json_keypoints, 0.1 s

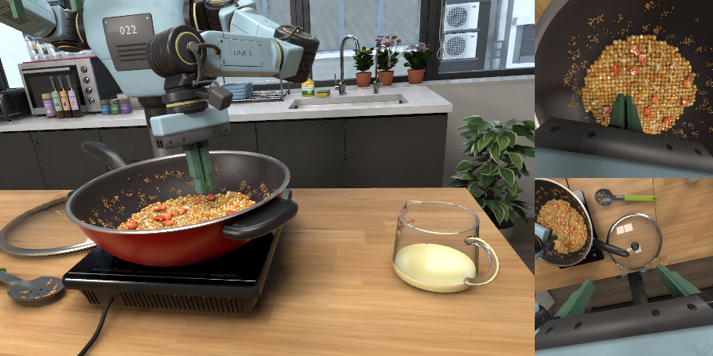R 421 27 433, 0 0 -100, 0 -100 0, 110. L 536 322 135, 10 10 -99, 70 -71 0, 2. Camera 1081 549 349, -92 -20 -34, -19 98 -8
{"right": {"points": [420.8, 26.6, 553.3, 420.8, 91.6, 433.3, 420.9, -38.4, 433.3]}, "left": {"points": [524.8, 309.6, 254.3, 544.2, 313.9, 135.4, 528.6, 329.6, 135.5]}}

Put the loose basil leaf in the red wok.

{"right": {"points": [420.8, 26.5, 553.3, 420.8, 91.6, 433.3, 420.8, -38.4, 433.3]}, "left": {"points": [524.6, 310.0, 249.6, 545.2, 313.2, 130.8, 527.5, 331.0, 130.9]}}
